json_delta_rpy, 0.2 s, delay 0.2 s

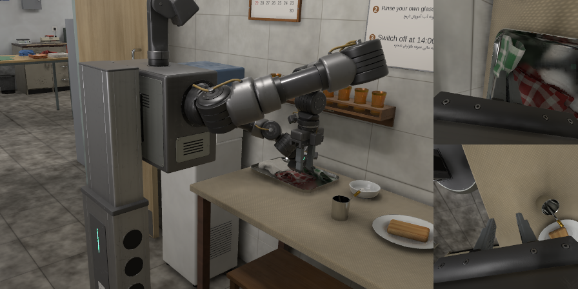R 414 -284 211, 0 0 -100, 100 -1 0, 40. L 737 -75 58, 77 -4 -64, -64 3 -77, 2. Base. Camera -636 -1086 689, 61 73 -31, 77 -64 2

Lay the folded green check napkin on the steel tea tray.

{"left": {"position": {"x": -5.9, "y": 1.1, "z": -4.3}, "rotation": {"roll": 0.0, "pitch": 0.8, "yaw": -0.2}, "grip": 0.00}}
